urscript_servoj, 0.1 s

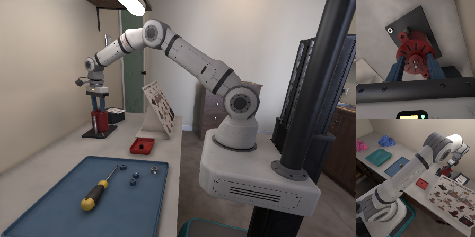R joints 10 53 63 0 64 -88, 740 -124 912, 0 0 -100, 98 -22 0, 44. Torso joints 484. Base. Camera 156 613 1164, 19 -93 -31, -97 -22 6
servoj([0.1797, 0.9255, 1.1018, -0.0043, 1.1138, -1.5312])
rq_move(153)
set_torso([0.484])
set_base([0.000, 0.000, 0.0000])

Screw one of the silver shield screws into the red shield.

servoj([0.1805, 0.9056, 1.0884, -0.0043, 1.1467, -1.5322])
